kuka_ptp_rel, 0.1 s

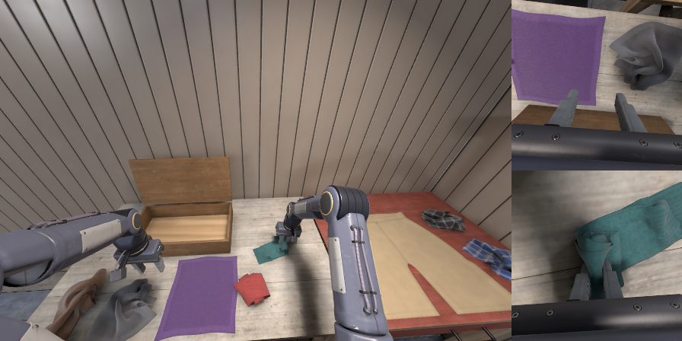R joints -3 59 -12 80 0 40 0, 555 -181 26, 0 17 -99, 5 98 17, 15. L joints -34 13 -51 115 -11 52 -9, 368 310 221, 0 -1 -100, 0 100 -1, 51. Torso joints 563. Base. Camera 62 -6 796, 83 -6 -56, -8 -100 0

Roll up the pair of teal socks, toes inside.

R: PTP_REL {A1 -1.76, A2 -0.06, A3 -1.24, A4 0.48, A5 -0.84, A6 -0.47, A7 1.19}
R: GRIP(7.1)
